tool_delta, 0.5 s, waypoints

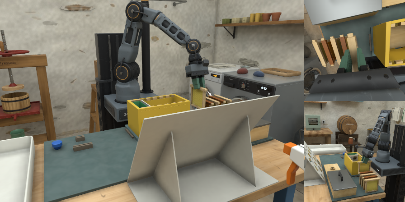R 222 250 1059, 13 95 -28, -91 0 -42, 17. Base. Camera 441, 0 29 96, 100 1 0

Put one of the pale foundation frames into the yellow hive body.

R529560413500500501483 B500500500
